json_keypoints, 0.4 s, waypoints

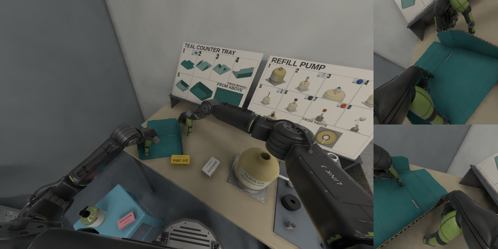R 570 95 830, -20 20 -96, 69 72 0, 52, tips 15 1 125, 14 93 125, 7 43 74, -10 40 66, -21 39 59. L 455 240 812, 1 0 -100, -100 5 -1, 73, tips 13 14 122, 14 -105 124, 6 -44 75, -10 -40 67, -22 -39 60. Base. Head 8 45. Camera 99 11 1343, 70 10 -71, 14 -99 0
{"right": {"points": [594.2, 71.4, 945.0, 545.0, 69.6, 829.8, 594.7, 121.3, 830.1], "thumb": [14.6, 1.2, 124.6], "index": [14.4, 92.5, 125.5], "middle": [6.6, 43.3, 74.3], "ring": [-9.9, 40.2, 66.1], "little": [-21.2, 39.0, 59.4]}, "left": {"points": [454.1, 239.8, 932.0, 408.3, 242.1, 811.7, 501.5, 237.5, 812.3], "thumb": [13.2, 14.1, 121.9], "index": [13.9, -105.1, 123.6], "middle": [6.1, -43.5, 74.5], "ring": [-9.7, -40.3, 66.5], "little": [-21.6, -39.1, 59.8]}, "base": [0.0, 0.0, 0.000], "head": [0.138, 0.786]}

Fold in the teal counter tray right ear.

{"right": {"points": [564.7, 104.7, 973.2, 530.0, 83.3, 854.8, 565.3, 145.6, 854.8], "thumb": [14.7, 1.3, 124.7], "index": [14.7, 92.7, 125.5], "middle": [6.6, 43.3, 74.4], "ring": [-9.9, 40.2, 66.3], "little": [-20.9, 39.0, 59.4]}, "left": {"points": [451.2, 240.2, 916.5, 406.2, 242.1, 796.5, 496.5, 238.2, 796.6], "thumb": [17.3, 10.3, 123.9], "index": [15.6, -105.5, 123.7], "middle": [6.1, -43.5, 74.6], "ring": [-9.7, -40.4, 66.6], "little": [-21.5, -39.1, 59.8]}, "base": [0.0, -0.1, 0.000], "head": [0.136, 0.786]}
